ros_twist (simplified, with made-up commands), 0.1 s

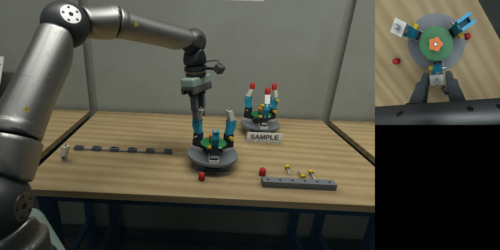R 618 100 171, 4 -13 -99, -96 -27 0, 28. Base. Camera 19 -498 465, 63 68 -37, 74 -67 3

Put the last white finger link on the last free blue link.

twist: {linear: {x: 0.000, y: 0.000, z: 0.045}, angular: {x: 0.00, y: 0.00, z: 0.00}}
gripper: {position: 0.034}
cmd_vel: {linear: {x: 0.000, y: 0.000}, angular: {z: 0.00}}
